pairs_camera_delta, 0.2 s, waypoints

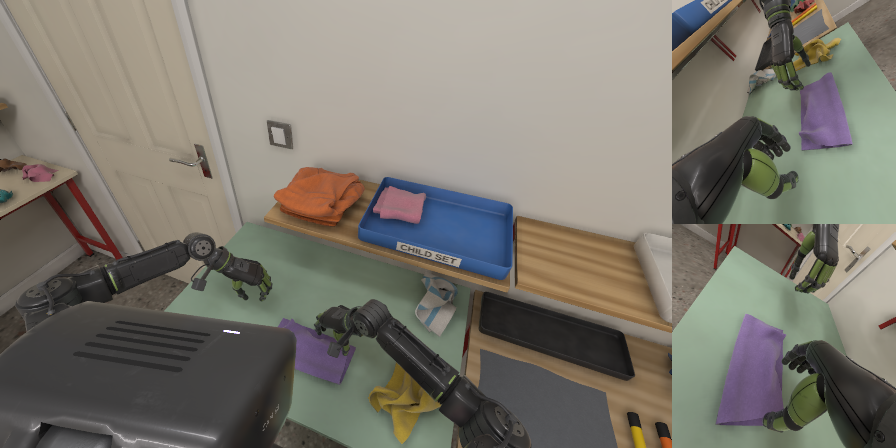R -9 316 886, -1 77 64, -72 -45 52, 76, tips 15 1 124, 21 92 125, 4 92 126, -12 93 122, -28 94 107. L -237 208 938, 1 75 67, -100 3 -3, 31, tips 15 -24 124, 21 -69 125, 4 -70 125, -13 -70 122, -27 -72 109. Base. Camera 923, 0 -75 -67

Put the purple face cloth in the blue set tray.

R: position x=-30 y=-2 z=+6 rotation rx=+1.7 ry=-6.2 rz=-5.8 grip=-1 thumb thumb_x=+0 thumb_y=+1 thumb_z=+0 index index_x=+0 index_y=+0 index_z=+0 middle middle_x=+0 middle_y=+0 middle_z=+0 ring ring_x=+0 ring_y=+0 ring_z=+0 little little_x=-1 little_y=+0 little_z=+0 | L: position x=+0 y=+0 z=+0 grip=-1 thumb thumb_x=+0 thumb_y=+0 thumb_z=+0 index index_x=+0 index_y=+0 index_z=+0 middle middle_x=+0 middle_y=+0 middle_z=+0 ring ring_x=+0 ring_y=+0 ring_z=-1 little little_x=+0 little_y=+0 little_z=+0 | base forward=+0 left=+0 turn_left=+0.0
